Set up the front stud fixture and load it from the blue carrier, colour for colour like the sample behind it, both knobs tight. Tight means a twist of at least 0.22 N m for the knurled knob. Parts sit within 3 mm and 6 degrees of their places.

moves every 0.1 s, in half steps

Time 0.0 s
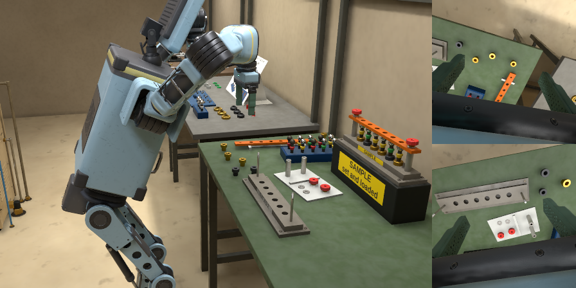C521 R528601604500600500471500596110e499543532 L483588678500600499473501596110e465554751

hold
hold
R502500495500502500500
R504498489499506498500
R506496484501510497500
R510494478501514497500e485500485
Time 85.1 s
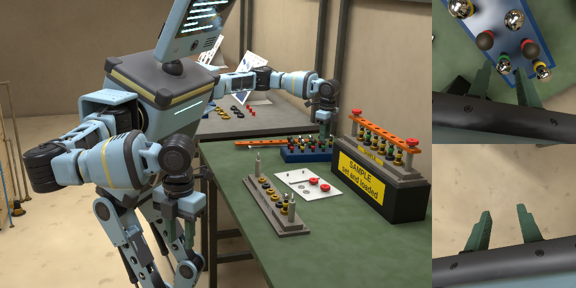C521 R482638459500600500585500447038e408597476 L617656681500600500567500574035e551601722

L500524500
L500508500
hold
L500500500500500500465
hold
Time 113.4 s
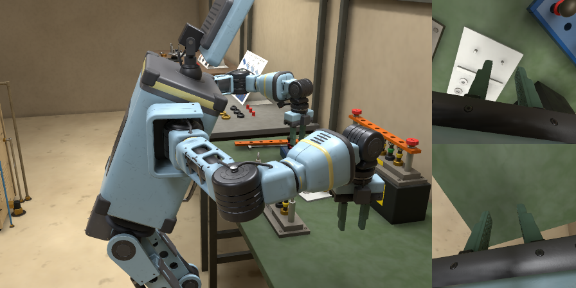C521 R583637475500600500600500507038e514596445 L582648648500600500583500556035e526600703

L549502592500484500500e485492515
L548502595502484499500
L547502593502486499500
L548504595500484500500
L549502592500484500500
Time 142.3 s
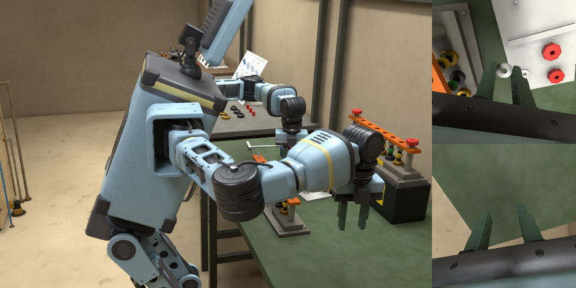C521 R583637475500600500600500507038e514596445 L568654613501600500600499492023e538601685

L428432514501470502500
L418444518501470502500
L412464519501470502500
L420482517500474500500
L437494515498480501500
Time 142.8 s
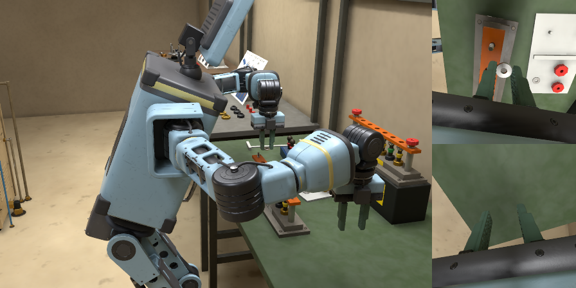C521 R583637475500600500600500507038e514596445 L547641618501600500598499518023e533595694

L465500509499490503500
hold
L499500498
hold
L500502500
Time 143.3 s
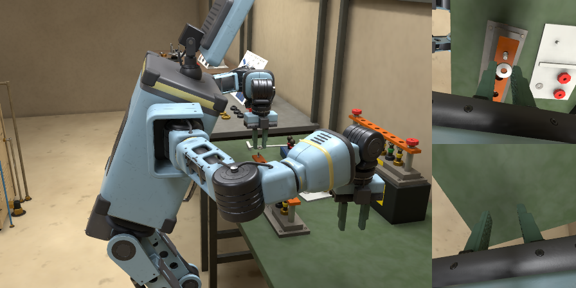C521 R583638475500600500600500507038e514596445 L542641619500600500597500522023e532595696

L499512507e494500507
L497522514
L499524512
L498520505
L498516501
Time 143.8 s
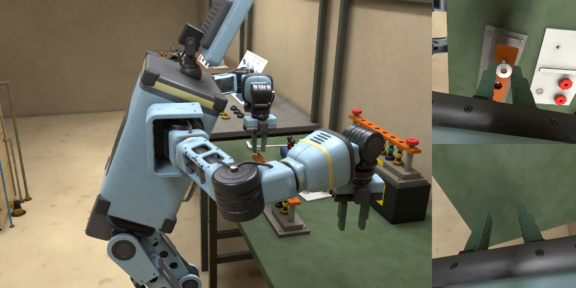C521 R583637475500600500600500507038e514596445 L542646621500600500597500522023e531597698

L500516500
L500522500
L500526500
L500516500
L500506500
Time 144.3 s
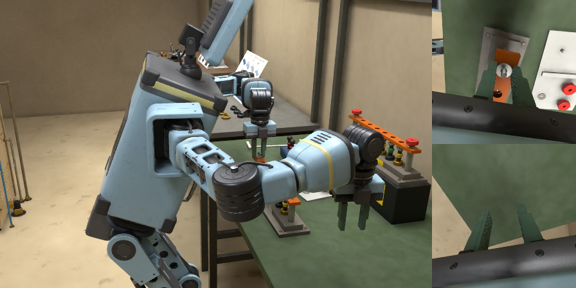C521 R583638475500600500600500507038e514596445 L542651621500600500597500522022e530600698

hold
hold
hold
L500500500500500500514
hold
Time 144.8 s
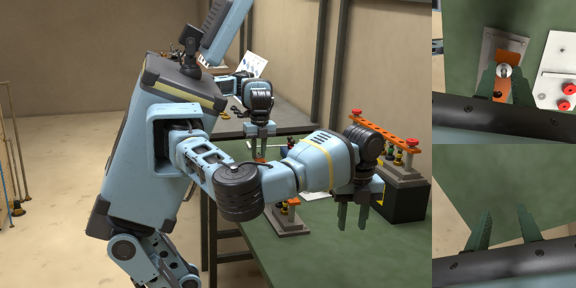C521 R583637475500600500600500507038e514596445 L542651621500600500597500522030e530601698

hold
hold
R500502504 L500496500500500500514
R499508529 L500478500
R499514557500498500500 L501458502
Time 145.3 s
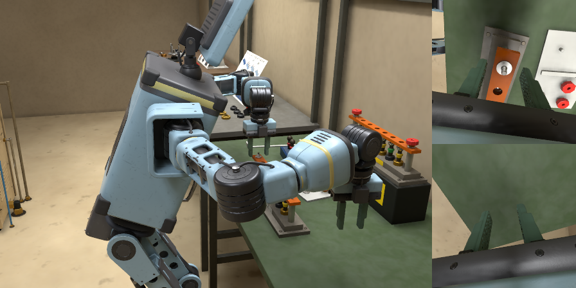C521 R583639479500600500600500508038e514597445 L542648621500600500597500522050e530600698

R500520581500496500500 L500452520
R501524596500496500500 L498458545
R500524605500496500500 L497480567
R498524606 L495498579
R499524603500496500500e555506537 L495506572e440500552
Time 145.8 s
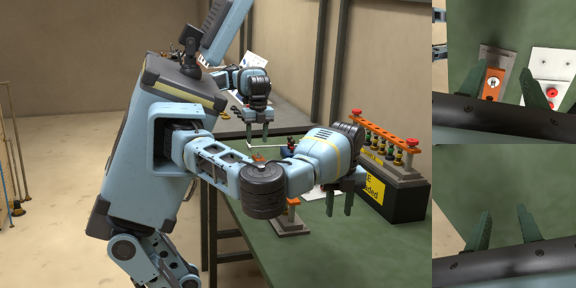C521 R583645506500600500599500511038e526599452 L541642636500600499597500523050e520596709

R498526601500496500500e559504544 L496506552
R498526601500496500500 L499504527
R500526600
R501526602500496500500
R501524602500496500500
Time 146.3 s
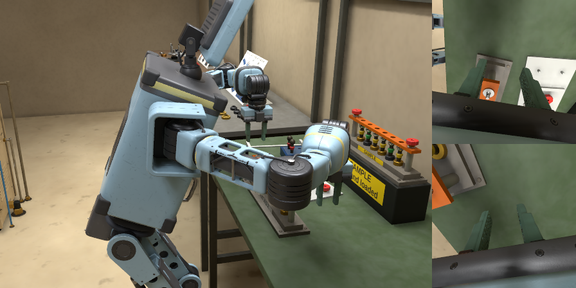C521 R584651531500600499599500514038e543602466 L541642641500600500597500522050e514596714

R499524603502496499500
R499526603502496499500e550510574
R501526602500496500500e547508578
R501524602500496500500
R499526603502496499500
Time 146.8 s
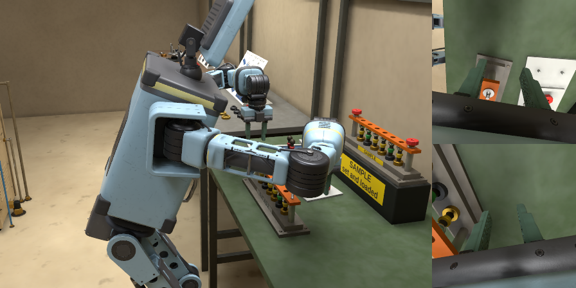C521 R584659561500600500598500518038e556605487 L541642641500600500597500522050e514596714

R501526602502496499500
R499526603
R501524602500496500500
R499524603
R499524598501496497500
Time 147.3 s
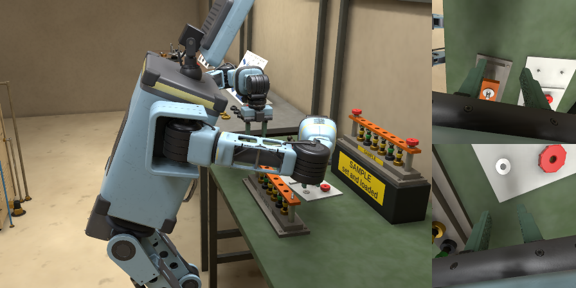C521 R584666590499600500598501521038e563610513 L541642641500600500597500522050e514596714

R500520585501496497500
R502516565
R500508535 L500500500
R500502511
hold
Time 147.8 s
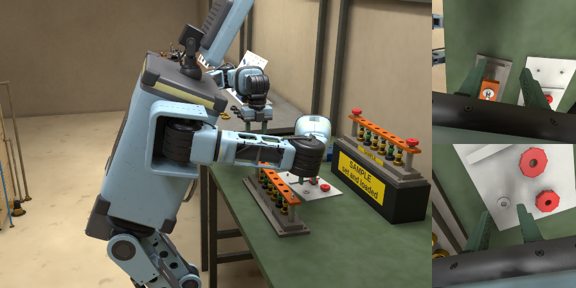C521 R584669601500600500597500523038e563611527 L541642641500600500597500522050e514596714

R500500500
R500504500
R500520500
R500536500
R500540500
